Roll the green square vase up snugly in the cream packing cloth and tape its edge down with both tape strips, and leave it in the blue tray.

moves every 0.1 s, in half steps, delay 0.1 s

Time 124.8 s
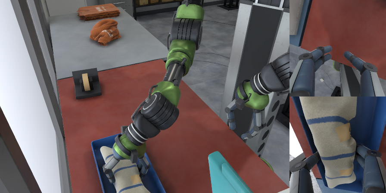C535 R480651363484599494593517534057t500460645i512533647m488535646e533579452 L566629385486598489438500579030t500524646i512477647m488477647e635601443

Rt500486500i500519499m500516500
Rt500494500i500508500m500507500
Ri500502500
Rt500501500i500499500
hold
Ri500499500
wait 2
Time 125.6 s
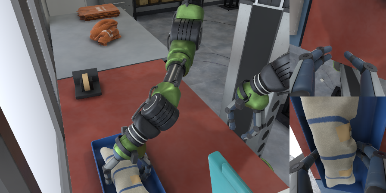C535 R480652363484598494593517534086t500448645i512551647m488552647e533579452 L566629385486598489438500579030t500524646i512477647m488477647e635601443

hold
hold
R500498504
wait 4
R500472502
R500444502
R502416502
R507404507
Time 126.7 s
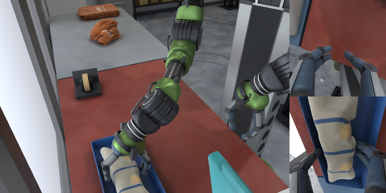C535 R480646363484598494593517534086t500448645i512551647m488552647e533580453 L566629385486598489438500579030t500524646i512477647m488477647e635601443

R520398519
R534402534
R556412553
R574422570
R583432579502500500500
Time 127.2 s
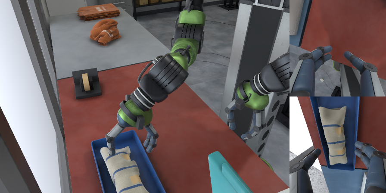C535 R487625370484598493592518534086t500448645i512551647m488552647e537586460 L566629385486598489438500579030t500524646i512477647m488477647e635601443

R579442576
R565456562
R549468546
R527482528
hold
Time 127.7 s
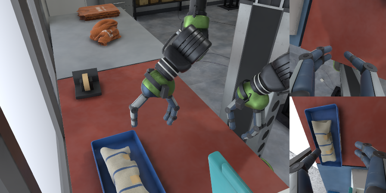C535 R501615383483598493592518534086t500448645i512551647m488552647e544594471 L566629385486598489438500579030t500524646i512477647m488477647e635601443

hold
hold
hold
hold
hold
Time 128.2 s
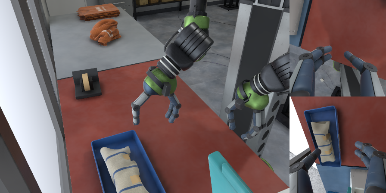C535 R502614384483598494592518534086t500448645i512551647m488552647e545594472 L566629385486598489438500579030t500524646i512477647m488477647e635601443

hold
hold
hold
